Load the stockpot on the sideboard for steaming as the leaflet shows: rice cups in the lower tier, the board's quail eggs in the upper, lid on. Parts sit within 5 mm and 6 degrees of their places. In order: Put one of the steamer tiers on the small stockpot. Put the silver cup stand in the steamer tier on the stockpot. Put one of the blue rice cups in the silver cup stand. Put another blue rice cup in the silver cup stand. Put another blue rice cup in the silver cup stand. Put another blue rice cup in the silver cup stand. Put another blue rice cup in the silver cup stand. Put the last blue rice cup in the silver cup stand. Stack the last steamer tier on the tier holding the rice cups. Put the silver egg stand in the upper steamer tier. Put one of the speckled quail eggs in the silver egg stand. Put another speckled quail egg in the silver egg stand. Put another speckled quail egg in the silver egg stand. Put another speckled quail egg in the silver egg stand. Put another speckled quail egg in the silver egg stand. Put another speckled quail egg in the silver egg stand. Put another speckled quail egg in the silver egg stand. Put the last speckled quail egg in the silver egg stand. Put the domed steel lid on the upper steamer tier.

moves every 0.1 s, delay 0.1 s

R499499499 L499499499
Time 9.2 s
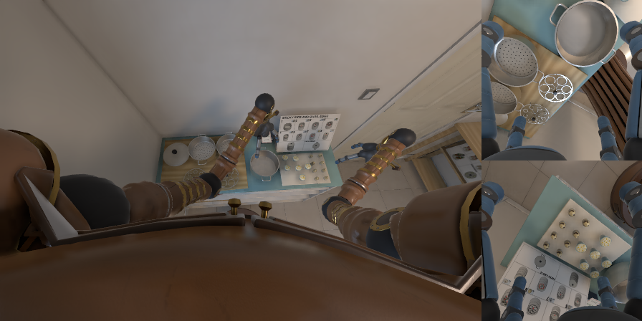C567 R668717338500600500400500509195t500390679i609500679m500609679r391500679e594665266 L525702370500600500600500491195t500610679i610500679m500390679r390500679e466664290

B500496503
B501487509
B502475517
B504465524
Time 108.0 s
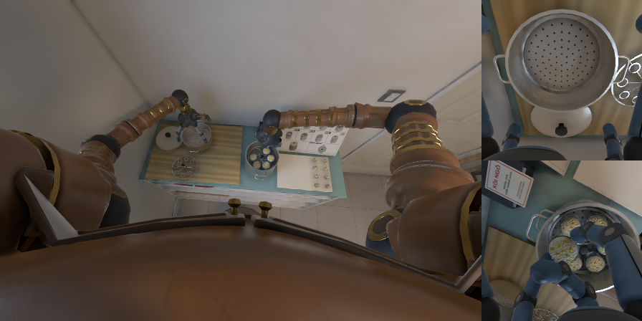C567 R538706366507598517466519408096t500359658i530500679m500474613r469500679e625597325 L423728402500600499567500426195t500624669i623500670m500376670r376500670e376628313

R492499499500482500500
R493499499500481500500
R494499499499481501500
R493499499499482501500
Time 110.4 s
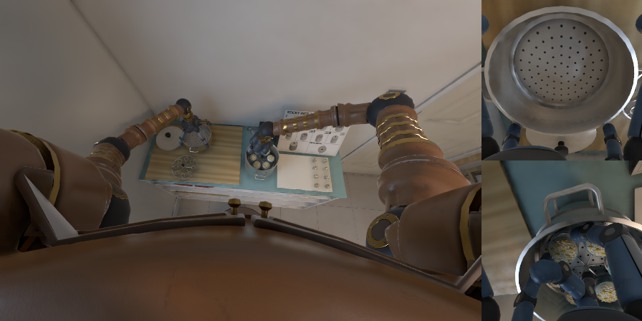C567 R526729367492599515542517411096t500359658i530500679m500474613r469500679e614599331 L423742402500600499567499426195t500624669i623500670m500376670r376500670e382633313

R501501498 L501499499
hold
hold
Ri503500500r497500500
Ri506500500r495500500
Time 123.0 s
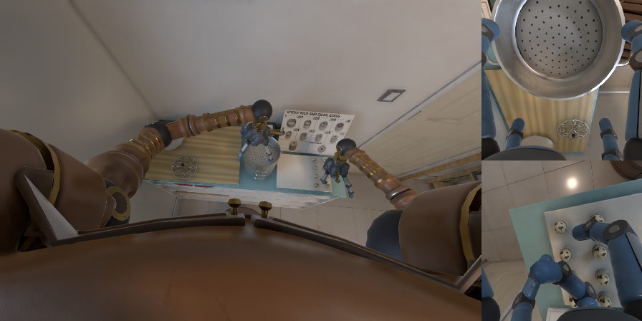C567 R638739322515595471457532584096t500359658i535500679m500474613r465500679e648632248 L514693353501600500564500424195t500608679i611500678m500389677r389500678e410636330

L445500497t500498500i489500500m500510501r511500501e455498480
L445500497t500496500i488500500m500512500r512500500e455496479
L445500497t500494500i489500500m500512500r512500500e455493478
L444500498t500490500i488500500m500512500r512500500e456491476
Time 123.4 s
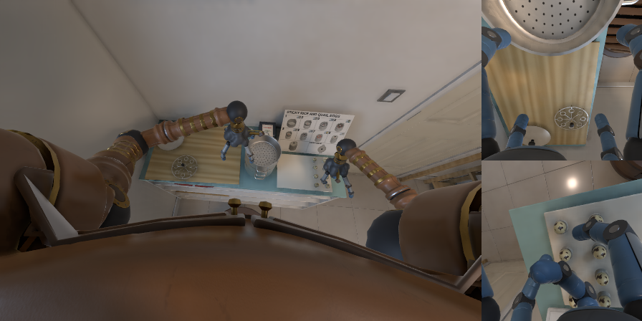C567 R638739322515595471457532584096t500359658i535500679m500474613r465500679e648632248 L494693352501600500564499423184t500605679i598500679m500401679r401500679e394635322

L444500498t500490500i488500500m500512500r512500500e458489474
L444499497t500491500i488500500m500512500r512500500e459487473
L444499497t500492500i488500500m500512500r512500500e460485472
L445500497t500491500i488500500m500512500r512500500e462484470
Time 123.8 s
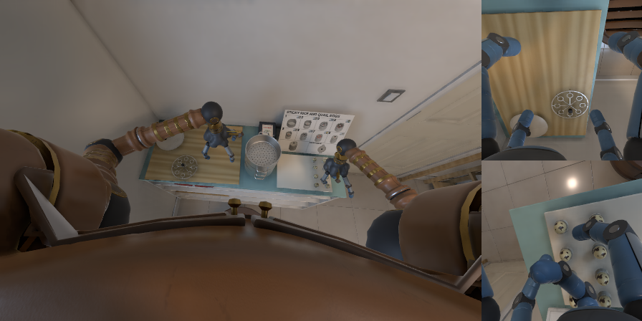C567 R638740322515595471457532584096t500359658i535500679m500474613r465500679e649632248 L470693351501600500564500424157t500593679i584500679m500416679r416500679e374631309

L445501497t500491500i488500500m500512500r512500500e465483469
L445502497t500490500i488500500m500512500r512500500e467483467
L446504497t500490500i488500500m500512500r512500500e470484466
L446506497t500490500i488500500m500512500r512500500e473484466
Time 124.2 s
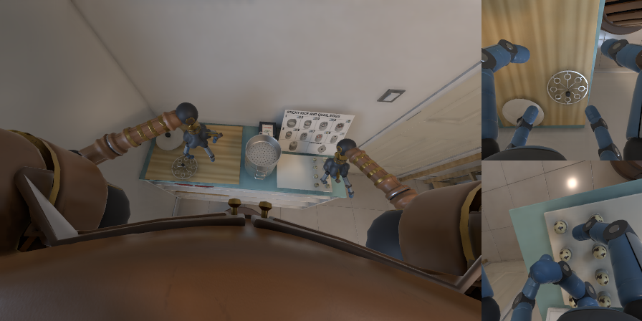C567 R639740322515595471457532584096t500359658i535500679m500474613r465500679e649632248 L447694350500600500564500424133t500582679i570500679m500429679r430500679e358623294

L447511497t500490500i488500500m500512500r512500500e477485467
L449516497t500489500i488500500m500512500r512500500e481487468
L452523497t500488500i488500500m500512500r512500500e486491471
L456529498t500488500i488500500m500512500r512500500e491496474
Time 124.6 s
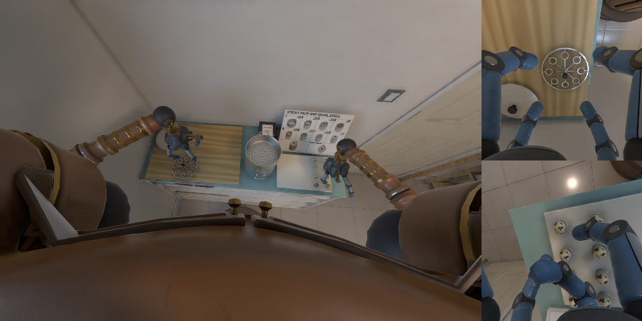C567 R639739323515595471457532584096t500359658i535500679m500474613r465500679e649632249 L421700349500600499564499424102t500567679i554500679m500445679r446500679e346616275

L464537497t500488500i488500500m500512500r512500500e497502480
L471543497t500488500i488500500m500512500r512500500e502508486
L480548498t500488500i488500500m500512500r512500500e506514492
L489548499t500488500i493500500m500511500r507500500e510517497
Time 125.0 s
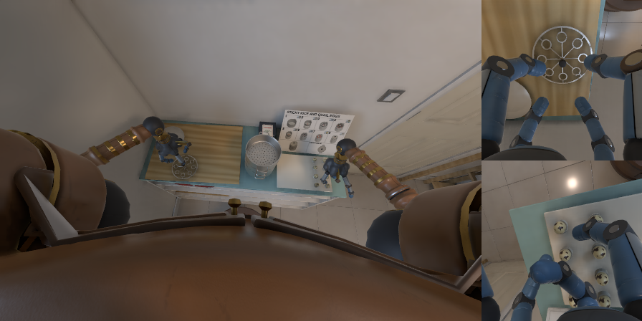C567 R639739323515595471457532584096t500359658i535500679m500474613r465500679e649632249 L406718348500600499565499424073t500552679i540500679m500459679r459500679e347619268

L495539499t500488500i494500500m500505500r506500500e510515500
L500526498t500488500i496500500m500504500r504500500e508512501
L501513499t500497499i498500499m500502499r502500499e504507501
Lt500497498i492500497m500508497r508500497
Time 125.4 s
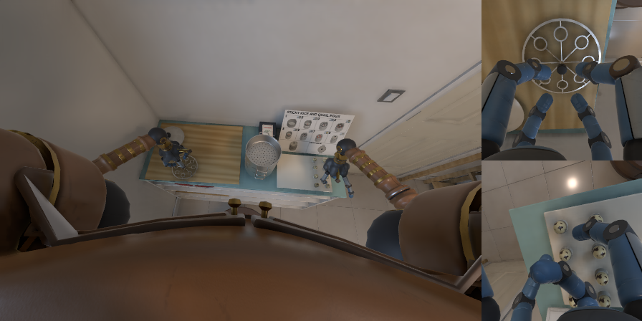C567 R639739323515595471457532584096t500359658i535500679m500474613r465500679e649632249 L404732348500600499565499424053t500539679i534500679m500466679r466500679e350624268

Lt500498500i499500500m500501500r501500500
hold
Lt500498501
Lt500501500i500501500m500500501r500499500
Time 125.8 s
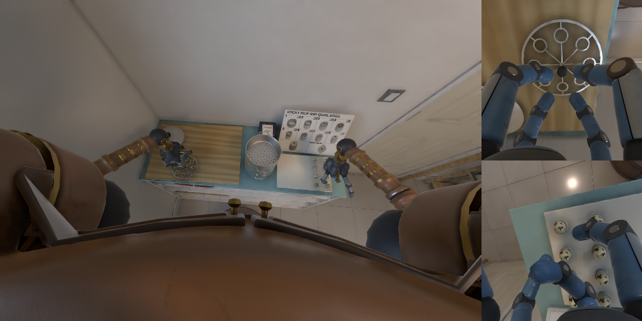C567 R639739323515595471457532584096t500359658i535500679m500474613r465500679e649632249 L404733348500600499565500424046t500535679i531500679m500469679r469500679e350624268

Lt500495498i493500497m500507497r508500497
L501500499t500498500i501500500m500499500r499500500
Lt500498500i497500499m500503499r503500499
Lt500495498i493500497m500507497r507500497
Lt500499501i503500501m500498501r497500501
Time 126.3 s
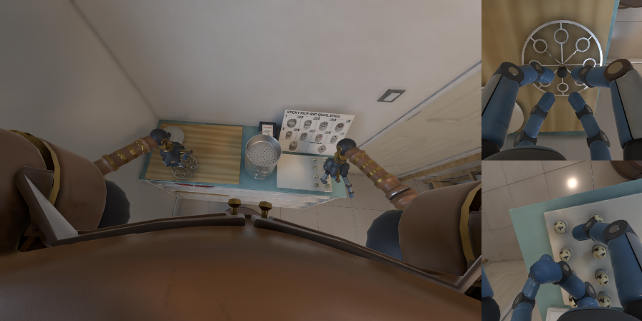C567 R639739323515595471457532584096t500359658i535500679m500474613r465500679e649632249 L405733348500600499565500424042t500532678i529500678m500471678r471500678e350624268

Lt500500501
L499503499
L499511499i503500501r497500501
L499520499
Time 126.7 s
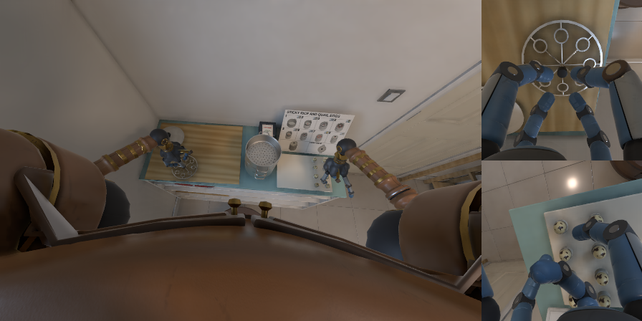C567 R639739323515595471457532584096t500359658i535500679m500474613r465500679e649632249 L405734348500600499565500424042t500531679i531500678m500470679r469500678e350624268

L499526499m500499500
L499524499
L500517499
L500510498
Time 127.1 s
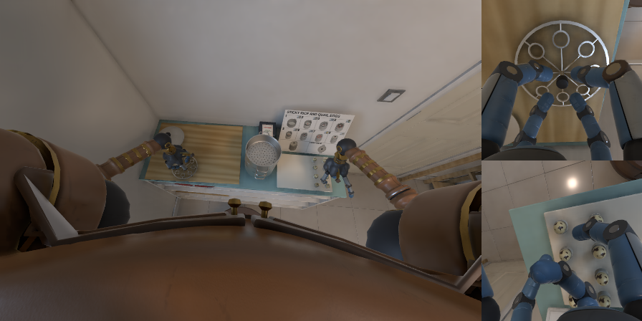C567 R639739323515595471457532584096t500359658i535500679m500474613r465500679e649632249 L404745348500600499565499424043t500532679i531500679m500469679r469500679e354630269

hold
hold
hold
hold
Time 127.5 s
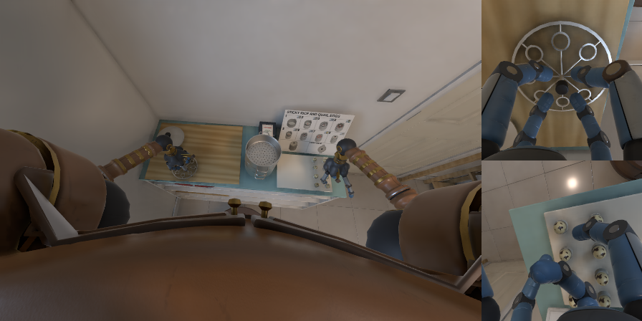C567 R639739323515595471457532584096t500359658i535500679m500474613r465500679e649632249 L404747348500600499565500424044t500532679i531500679m500468679r469500679e355630269

Lt500495500i496500500m500505500r504500500
hold
Lt500495500i495500500m500505500r505500500
Lt500495500i495500500m500505500r505500500
Lt500495500i495500500m500505500r505500500
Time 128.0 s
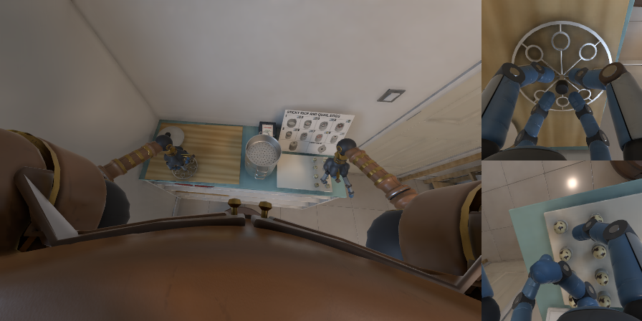C567 R639739323515595471457532584096t500359658i535500679m500474613r465500679e649632249 L404747348500600499565500424035t500527679i528500679m500473679r472500679e355630269

Lt500495500i495500500m500505500r505500500
Lt500495500i495500500m500506500r505500500
Lt500495500i495500500m500505500r505500500
Lt500495500i495500500m500506500r505500500
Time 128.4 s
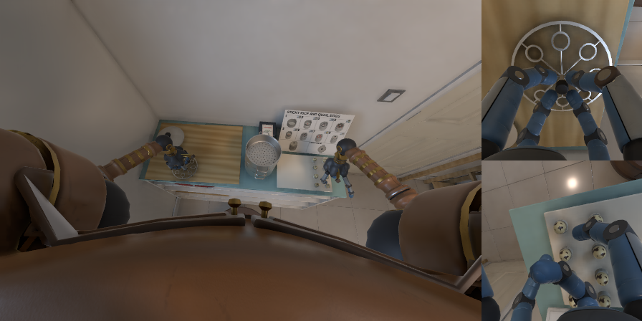C567 R639739323515595471457532584096t500359658i535500679m500474613r465500679e649632249 L404747348500600499565500424022t500520679i522500679m500479679r478500679e355630269

Lt500495500i495500500m500506500r505500500
Lt500499500i495500500m500503500r505500500
Li497500500m500501499r501500500
Lt500494497i493500496m500509495r507500496
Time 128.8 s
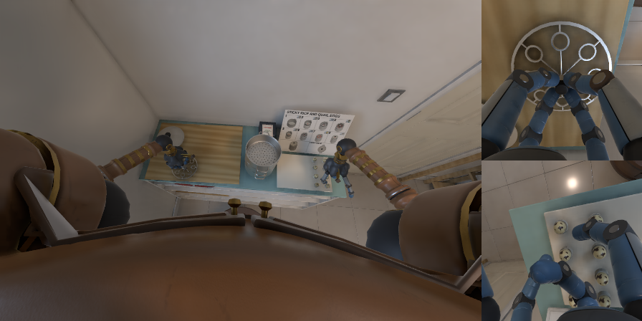C567 R639739323515595471457532584096t500359658i535500679m500474613r465500679e649632249 L404746348500600499565500424017t500518680i518500680m500482680r482500680e355630269

Lt500489494i487500492m500516491r513500492
L500494499t500485492i482500489m500520489r519500489e497496503
L500483499m500520489e494491502
L500469500t500487493r517500490e490486499
